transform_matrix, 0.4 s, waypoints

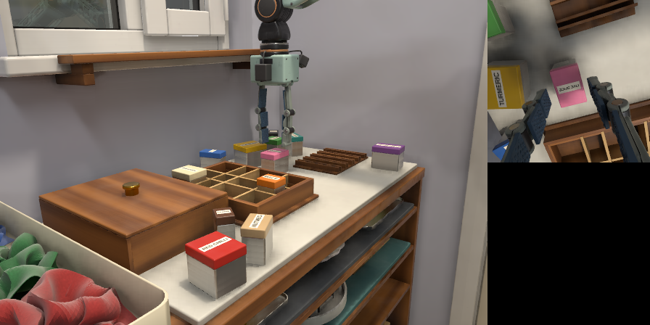R 646 -79 884, 0 1 -100, -100 3 0, 53. Camera 112 670 1080, 62 -74 -27, -77 -64 -3
matrix: -0.028 -1.000 0.000 0.646 -1.000 0.028 0.006 -0.079 -0.006 0.000 -1.000 0.884; gripper: 0.053

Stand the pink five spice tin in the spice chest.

matrix: -0.028 -1.000 0.004 0.647 -1.000 0.028 -0.001 -0.079 0.001 -0.004 -1.000 0.855
